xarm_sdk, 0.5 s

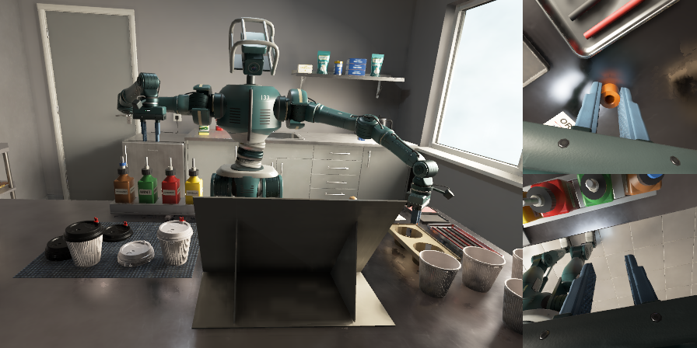R 278 -379 262, 0 0 -100, 1 -100 0, 36. L 472 607 14, 0 0 -100, 71 -70 0, 20. Base. Camera 1458 -36 467, -96 7 -27, 6 100 5
right.set_servo_cartesian([278.4, -379.1, 262.3, 179.9, 0.2, 0.5])
right.set_gripper_position(276)
left.set_servo_cartesian([472.1, 607.0, 13.9, 179.9, -0.2, 45.5])
left.set_gripper_position(158)
base.move(0.0, 0.0, 0.0)

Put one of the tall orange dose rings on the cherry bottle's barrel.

left.set_servo_cartesian([472.1, 607.6, 47.6, 179.9, -0.2, 45.5])
left.set_gripper_position(0)
base.move(0.0, -0.2, 0.0)
